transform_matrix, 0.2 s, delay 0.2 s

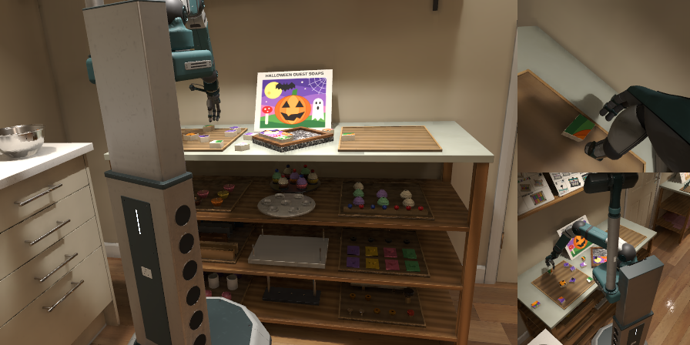R 611 361 67, -14 5 -99, 92 39 -11, 53, tips 15 13 124, 21 81 125, 4 81 125. Base. Camera -831 -954 402, 77 56 -31, 57 -82 -6
matrix: -0.376 0.916 -0.137 0.611 0.922 0.385 0.047 0.361 0.096 -0.109 -0.989 0.067; gripper: 0.053; thumb: 0.015 0.013 0.124; index: 0.021 0.081 0.125; middle: 0.004 0.081 0.125
base: 0.000 0.000 0.000

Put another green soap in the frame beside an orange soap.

matrix: -0.384 0.913 -0.137 0.605 0.918 0.393 0.047 0.369 0.096 -0.108 -0.989 0.065; thumb: 0.014 0.012 0.124
